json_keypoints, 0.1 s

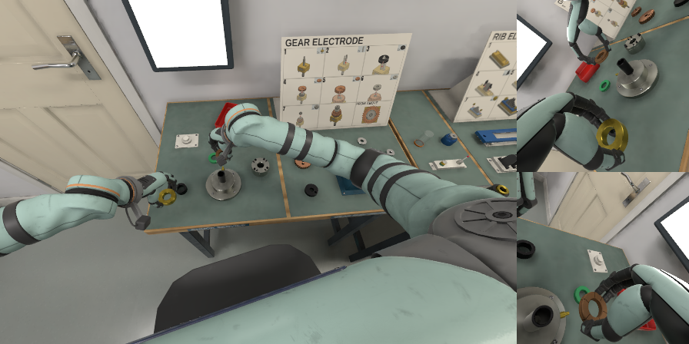R 468 -37 919, -1 0 -100, 89 46 -1, 35, tips 13 14 104, 20 63 105, 5 62 105. L 380 135 909, 0 1 -100, -79 62 1, 38, tips 12 -13 105, 20 -64 105, 5 -64 105. Base. Head -17 56. Camera 90 -20 1427, 48 -17 -86, -30 -96 2
{"right": {"points": [469.4, -37.1, 1039.2, 443.8, -50.0, 919.5, 492.9, -24.8, 919.0], "thumb": [12.8, 14.4, 104.5], "index": [20.4, 62.6, 105.3], "middle": [5.3, 61.9, 105.3]}, "left": {"points": [380.5, 134.3, 1028.6, 357.1, 153.2, 908.9, 403.1, 117.2, 908.4], "thumb": [11.7, -13.1, 104.6], "index": [20.0, -64.3, 105.2], "middle": [5.3, -63.8, 105.3]}, "base": [0.0, 0.0, 0.000], "head": [-0.300, 0.978]}

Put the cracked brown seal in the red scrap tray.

{"right": {"points": [518.4, -54.7, 1035.7, 498.8, -62.0, 915.8, 537.2, -48.4, 915.6], "thumb": [13.8, 31.1, 101.3], "index": [19.1, 53.6, 103.5], "middle": [5.2, 53.3, 102.9]}, "left": {"points": [380.6, 134.1, 1029.0, 362.9, 148.7, 909.2, 397.4, 121.7, 908.8], "thumb": [12.2, -30.2, 101.7], "index": [18.8, -55.0, 103.6], "middle": [5.2, -54.3, 102.7]}, "base": [0.0, -0.1, 0.000], "head": [-0.298, 0.978]}
